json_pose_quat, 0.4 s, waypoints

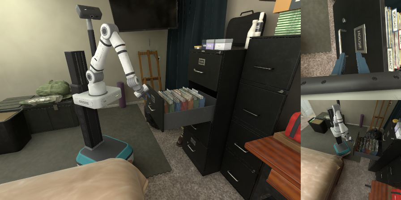R 493 123 230, 12 64 -75, 57 58 59, 25. Camera 1042 -816 655, -45 81 -38, 88 47 -3
{"arm": {"position": [0.493, 0.123, 0.230], "rotation": [0.047, -0.301, -0.887, -0.347], "gripper": 0.025}}

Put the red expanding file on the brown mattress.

{"arm": {"position": [0.512, 0.119, 0.296], "rotation": [0.085, -0.348, -0.911, -0.206]}}
